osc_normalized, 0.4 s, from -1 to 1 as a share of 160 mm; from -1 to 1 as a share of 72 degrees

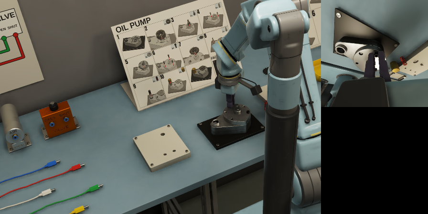R 472 -26 74, 0 0 -100, 64 -77 1, 8. Camera -518 540 972, 75 -25 -61, -40 -91 -12

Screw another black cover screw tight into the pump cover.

[0.027, 0.006, -0.001, 0.000, -0.003, -0.680, 0.99]
